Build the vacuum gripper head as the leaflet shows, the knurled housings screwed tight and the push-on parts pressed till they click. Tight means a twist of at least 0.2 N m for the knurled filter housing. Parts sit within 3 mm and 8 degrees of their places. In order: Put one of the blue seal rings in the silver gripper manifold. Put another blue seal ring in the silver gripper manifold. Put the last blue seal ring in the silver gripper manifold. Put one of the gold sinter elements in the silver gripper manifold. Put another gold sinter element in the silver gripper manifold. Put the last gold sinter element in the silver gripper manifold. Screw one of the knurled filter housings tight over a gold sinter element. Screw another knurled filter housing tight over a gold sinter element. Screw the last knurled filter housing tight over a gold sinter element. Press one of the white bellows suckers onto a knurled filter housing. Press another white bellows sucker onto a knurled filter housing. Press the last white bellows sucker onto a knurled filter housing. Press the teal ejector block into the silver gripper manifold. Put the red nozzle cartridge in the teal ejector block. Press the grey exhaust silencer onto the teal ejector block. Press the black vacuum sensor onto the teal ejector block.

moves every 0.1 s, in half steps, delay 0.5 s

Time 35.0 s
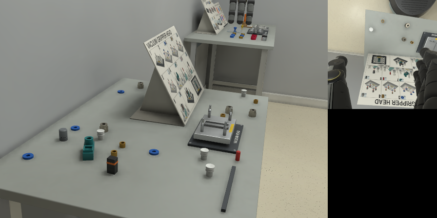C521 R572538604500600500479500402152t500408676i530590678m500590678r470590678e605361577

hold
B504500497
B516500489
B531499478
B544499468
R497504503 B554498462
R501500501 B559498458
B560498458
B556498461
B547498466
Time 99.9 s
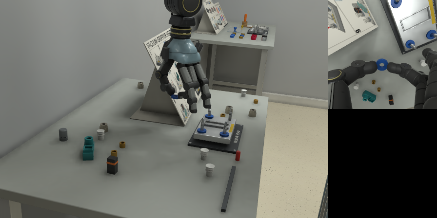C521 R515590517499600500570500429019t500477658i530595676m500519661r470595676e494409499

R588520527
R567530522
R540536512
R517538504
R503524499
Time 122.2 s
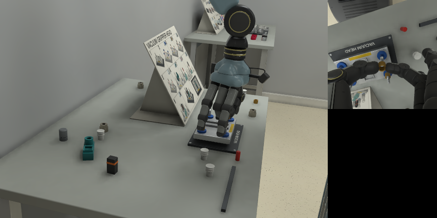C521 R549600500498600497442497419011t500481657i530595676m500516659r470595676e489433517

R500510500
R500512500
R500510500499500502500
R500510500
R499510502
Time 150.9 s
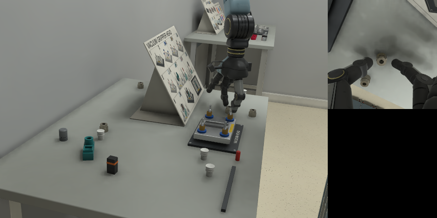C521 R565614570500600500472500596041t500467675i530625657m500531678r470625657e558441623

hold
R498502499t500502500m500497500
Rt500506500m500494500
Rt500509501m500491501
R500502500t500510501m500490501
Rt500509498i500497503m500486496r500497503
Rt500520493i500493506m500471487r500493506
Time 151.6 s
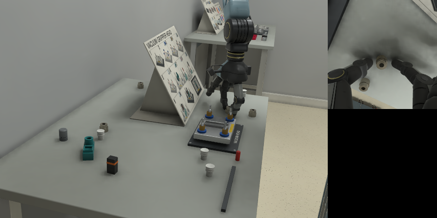C521 R565616570500600500472500596041t500467675i530625657m500531678r470625657e558445623

Rt500522491i500493506m500468484r500493506
Rt500522491i500492506m500469485r500492506
R500500500t500524490i500492506m500465483r500492506
R500494500t500524490i500492506m500464482r500492506
R500484500i500492505r500492505
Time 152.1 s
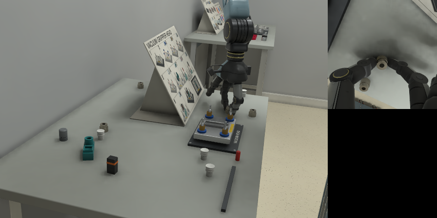C521 R565616569500600500472500596022t500475676i530624658m500520678r470624658e558445623

R500470500i500492505r500492505
R498454499i500492505m500465482r500492505
R497436498i500492505r500492505
R493420488e496420495
R487410480
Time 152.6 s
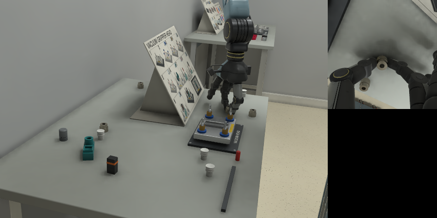C521 R565616569500600500472500596019t500477675i530611668m500519677r470611668e558444623

R476412460500502500500
R460422440498504499500
R448450423498506499500
R439476412500506500500
R436496408500504500500t500523490m500466483e422524451
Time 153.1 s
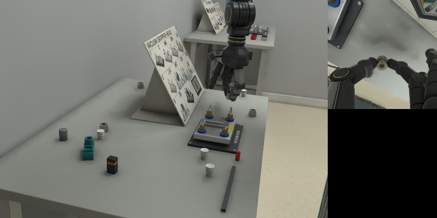C521 R564600568500600500472500596019t500477675i530600674m500519677r470600675e557431622

R439506412500504500500
R449520425498504499500
R462530441
R478536469499502502500
R493536488
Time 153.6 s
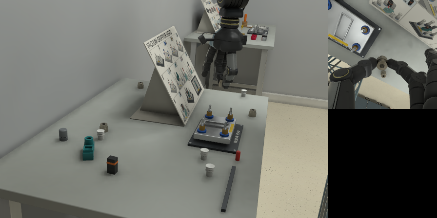C521 R552586550500600500476500597019t500477675i530599675m500519677r470599675e544419612

R500524500
hold
hold
hold
R503500499
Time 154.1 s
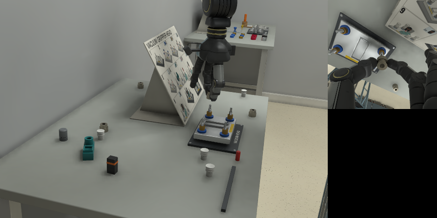C521 R541593535500600500479500598019t500477675i530599675m500520677r470599675e529429602

R503504499
R504508498
R501510498
R500510500
R500510500
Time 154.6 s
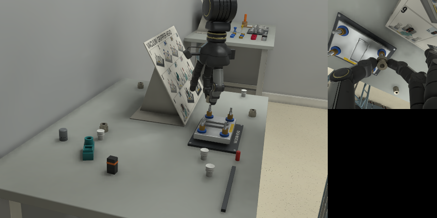C521 R541595535500600500479500598019t500477675i530599675m500520677r470599675e529432602

R500510500
R500510500
R500510500
R503510499
R502512501
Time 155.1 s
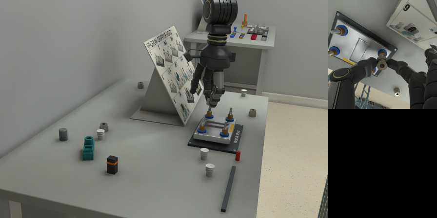C521 R542597535500600500479500598019t500477675i530599675m500520677r470599675e529435603

R500512500
R500510500
R500510500
R500510500
R500510500
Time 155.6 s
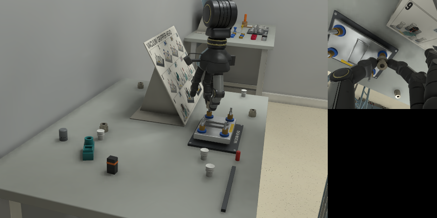C521 R542600535500600500479500598019t500477675i530599675m500520677r470599675e529437603

R500510500
R500510500
R500510500
hold
R501504498
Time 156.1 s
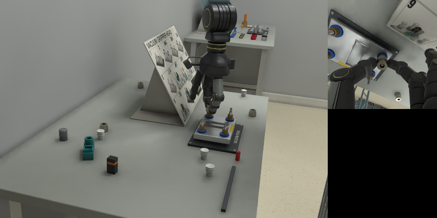C521 R542603535500600500479500598019t500477675i530599675m500520677r470599675e529440603

hold
hold
R501500498500544500500t500524489m500464482e549528542
R503500499500588500500
R503500499498610499500
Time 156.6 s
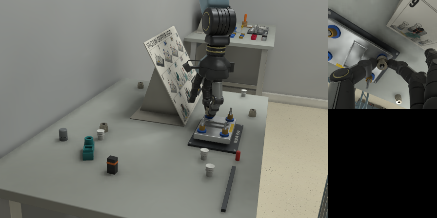C521 R542605535500600500479500598019t500477675i530599675m500520677r470599675e529443602

R503500499498612499500e633578578
R503500499500614500500
R503500499501614503500
R501500498501612503500e641598538
R501500498499610502500
R501500498499598502500
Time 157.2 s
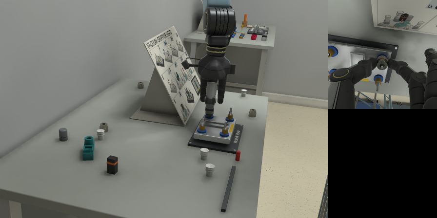C521 R542605535500600500528500596019t500477675i530599675m500520677r470599675e543451613

R501500498500586500500e557544501
R501500498502572501500e522518500
R501500498502544501500
hold
hold
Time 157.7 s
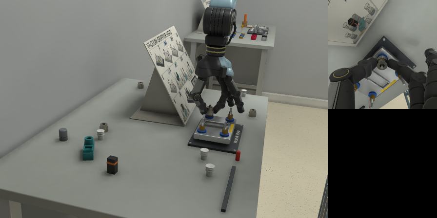C521 R542605535500600500596500529019t500477675i530599675m500519677r470599675e578474626

R501500498500498500500t500524490m500466483
R501502498500492500500t500512496m500483494
R501502498500484500500t500499500m500499500
R500502500500476500500m500501500
R498502499500468500500
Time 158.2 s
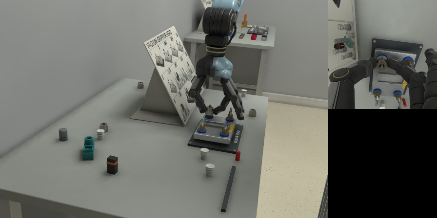C521 R542605535500600500598500478019t500477675i530599675m500519677r470599675e587481626

R499500502500446500500t500500499
R500500500500420500500t500499500m500500499
R499500502500408500500e390420478
R497498501498406499500
R499498502498406499500t500501500e392424460
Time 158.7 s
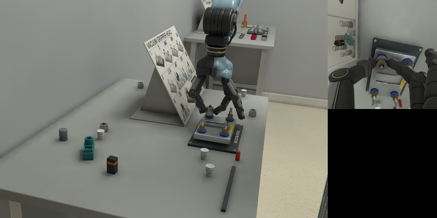C521 R542605535500600500599500488023t500475675i530599675m500521677r470599675e584479626

R499498502500406500500m500499500
R500500500501406498500
R497498501501406498500
R498498499499406497500e401442425
R500498500499410497500
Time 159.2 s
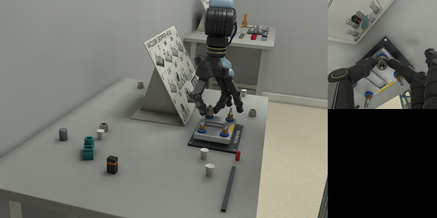C521 R542605535499600500585500553026t500474675i530599675m500522677r470599675e560462621

R500500500500428500500
R500500500500450500500t500501500m500498500
R502500501501474498500
hold
R500500500
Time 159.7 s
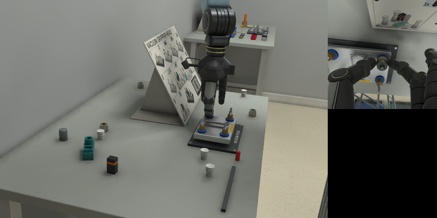C521 R542605535500600500515500599025t500474675i530599675m500523677r470599675e533445606

R500500500500500500500
Rt500502499
hold
Rt500503500i500525482m500494499r500525482
R500500500500504500500t500512496i500520487m500480492r500520487
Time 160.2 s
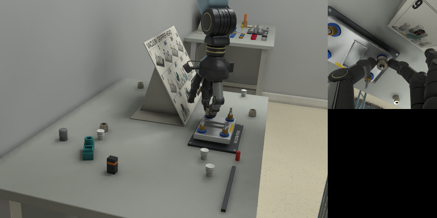C521 R542605535500600500475500597025t500474675i530599675m500522677r470599675e521439595

R500498500500510500500t500521492i500508495m500467485r500508495
R500498500500520500500t500524489i500493505m500464481r500494505
R500498500500534500500t500525490i500493505m500464482
R501498498500562500500i500493505r500494504
R503500499499588502500i500493505r500497502
R502500501499600502500m500463481r500497502
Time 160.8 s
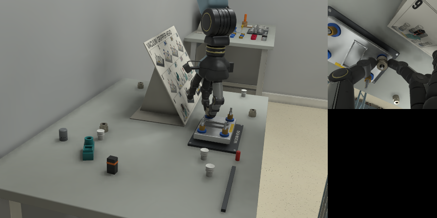C521 R542605535500600500476500597022t500475675i530616664m500520677r470616664e522439595

R502498501499604502500i500498501r500496502e622568583
R501500498500604500500
R501500498499604502500
R501500498499604502500i500498501r500495502e633586549
R501500498499602502500i500496502r500494503
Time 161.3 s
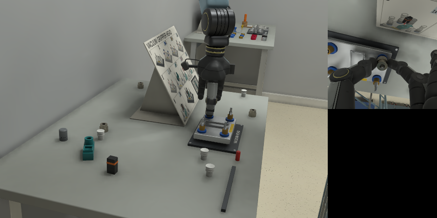C521 R542605535500600501519499598019t500477675i530608670m500520677r470609670e533446606

R501500498500590500500r500494503
R499500497502580501500i500496502r500494503e599576510
R499500497502566501500e566550505
R501500498501538503500i500496502
hold
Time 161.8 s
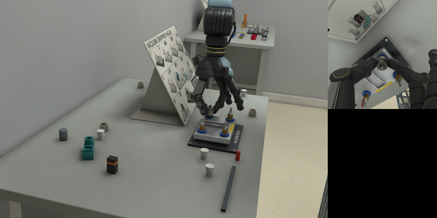C521 R542605535500600500591500542019t500477675i530605672m500520677r470603672e564465623

hold
R498500499500492500500t500522491i500498501m500467484r500499500
R498502499500484500500t500510496i500499500m500484494
R498500499500476500500t500499500i500501500m500499500r500501500
R500498500500468500500m500501500r500501500
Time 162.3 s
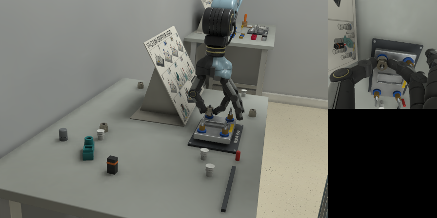C521 R542606535500600500598500478019t500477675i530600674m500520677r470596676e585480626

R501500498500444500500t500499500
R500500500500420500500
R500500500500406500500t500499500m500501500
R499498502500404500500
R499498502498406499500e393426456
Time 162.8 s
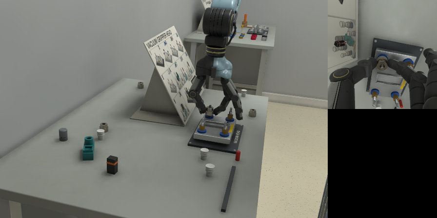C521 R542605535500600500599500487021t500476675i530598675m500521677r470595676e582477626

R500498500499408497500
R500500500501406498500
R500500500500406500500
R499500502500406500500i500510493m500501500r500512494
R499498502501410498500
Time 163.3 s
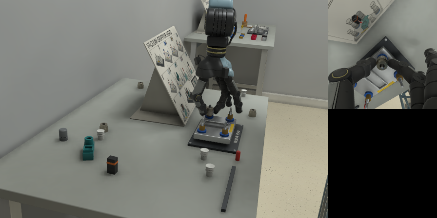C521 R542606535499600500584501554026t500474675i530599675m500523678r470596676e557460620

R497498501501428498500e429464429
R498498499499450497500i500504498
R502500501498474499500r500501499
Ri500504498r500504497
R500500500i500505497r500506496
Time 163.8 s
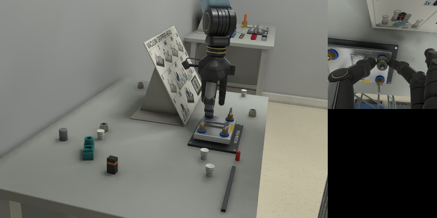C521 R542606535499600500515500599026t500474675i530601674m500523678r470598675e531444604

Ri500504497
Rt500499500i500512490m500499500r500514489
R500500500500504500500m500496500
R500500500500508500500
R500500500500520500500m500496500
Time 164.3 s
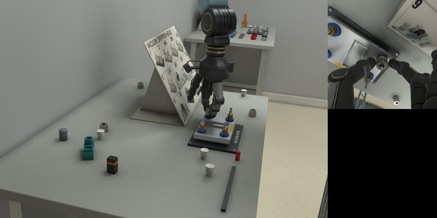C521 R542605535500600499475500597027t500473675i530611668m500524678r470608670e520439593

R502500501500534500500t500502500i500500499m500496499r500501499
R503500499500562500500t500511497i500495504m500484494r500496504
R504500498500586500500t500520493i500493506m500472487r500493506
R503500499500600500500t500524490i500492506m500463481r500493506
R503500499500604500500i500492506m500464481r500492506e619568585
